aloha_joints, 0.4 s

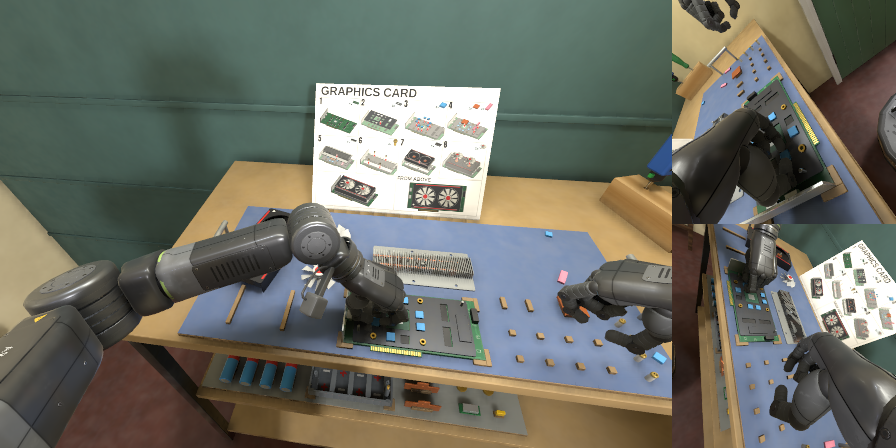R joints 110 86 -100 122 102 -56 -16, 404 -295 121, 0 0 -100, 64 76 0, 10, tips 18 29 106, 18 64 107, 6 43 74, -10 41 66, -21 39 60. L joints 72 29 -72 101 83 -64 -25, 437 -9 16, 0 0 -100, 0 100 0, 3, tips 17 -33 107, 18 -58 108, 7 -45 63, -10 -43 56, -22 -42 51. Torso joints 205. Base. Camera 146 11 516, 73 12 -68, 14 -99 -2
[1.251, 0.508, -1.260, 1.770, 1.453, -1.124, -0.435, 0.03, 0.017, -0.033, 0.107, 0.018, -0.058, 0.108, 0.007, -0.045, 0.063, -0.010, -0.043, 0.056, -0.022, -0.042, 0.051, 1.928, 1.493, -1.744, 2.135, 1.778, -0.976, -0.277, 0.10, 0.018, 0.029, 0.106, 0.018, 0.064, 0.107, 0.006, 0.043, 0.074, -0.010, 0.041, 0.066, -0.021, 0.039, 0.060, 0.205, 0.000, 0.000, 0.000]

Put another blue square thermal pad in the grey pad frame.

[1.251, 0.506, -1.260, 1.769, 1.452, -1.124, -0.434, 0.05, 0.017, -0.032, 0.107, 0.018, -0.059, 0.108, 0.007, -0.044, 0.063, -0.010, -0.043, 0.056, -0.022, -0.042, 0.051, 1.928, 1.493, -1.744, 2.135, 1.778, -0.976, -0.277, 0.11, 0.017, 0.029, 0.106, 0.018, 0.064, 0.107, 0.006, 0.044, 0.073, -0.010, 0.041, 0.066, -0.021, 0.039, 0.060, 0.205, 0.000, 0.000, 0.000]
